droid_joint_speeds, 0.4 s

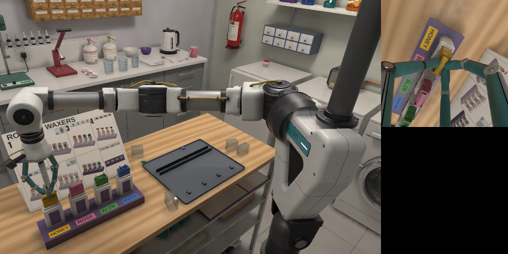R joints 82 19 -66 35 -112 96 -108, 733 -189 169, 0 -1 -100, 52 -86 1, 5, tips 0 -15 199, 5 4 199, -4 4 199. Torso joints 443. Base. Camera 395 517 811, -13 -86 -49, -99 11 6

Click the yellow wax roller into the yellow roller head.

[0.00, -0.01, 0.00, 0.00, 0.00, -0.01, 0.00, 1.00, 0.000, 0.000, 0.000, 0.000, 0.000, 0.000, 0.000, 0.000, 0.000, 0.000, 0.000, 0.000, 0.000]
